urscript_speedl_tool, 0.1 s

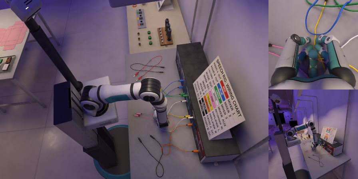R 20 1361 641, -8 74 67, 66 54 -52, 22, tips 0 -25 147, 23 -8 146, 8 8 147, 12 -17 93, -8 -2 145. Base. Camera 2225, -11 84 53, 99 13 0

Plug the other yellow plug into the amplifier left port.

speedl(in_tool([-0.094, -0.085, 0.012, -0.19, 0.22, 0.25]), a=5)
rq_move(214)
set_thumb([0.000, 0.000, 0.000])
set_index([0.000, 0.000, 0.000])
set_middle([0.000, 0.000, 0.000])
set_ring([0.000, 0.000, 0.000])
set_little([0.000, 0.000, 0.000])
set_base([0.000, 0.000, 0.00])
